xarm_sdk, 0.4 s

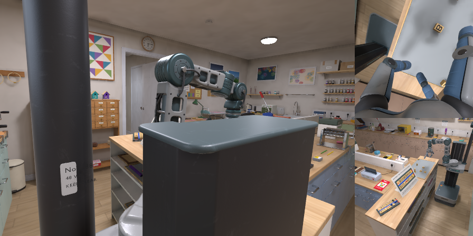R 159 -424 179, 0 0 -100, -32 -95 0, 25, tips 0 -22 157, 124 0 138, 0 22 157, -124 0 138. Base. Camera -275 176 417, 80 -59 -13, -59 -80 3
arm.set_servo_cartesian([159.0, -424.3, 178.7, -179.9, 0.0, -18.9])
arm.set_gripper_position(134)
arm.move_thumb(0.0, -22.1, 157.4)
arm.move_index(123.8, 0.0, 138.0)
arm.move_middle(0.0, 22.1, 157.3)
arm.move_ring(-124.0, 0.0, 137.8)
base.move(0.0, 0.0, 0.0)

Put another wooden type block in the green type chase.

arm.set_servo_cartesian([140.6, -468.7, 163.4, -179.8, 0.0, -15.9])
arm.set_gripper_position(132)
arm.move_thumb(0.0, -21.8, 157.4)
arm.move_index(123.8, 0.0, 137.7)
arm.move_middle(0.0, 21.9, 157.4)
arm.move_ring(-123.8, 0.0, 138.2)
base.move(0.1, 0.0, 0.0)
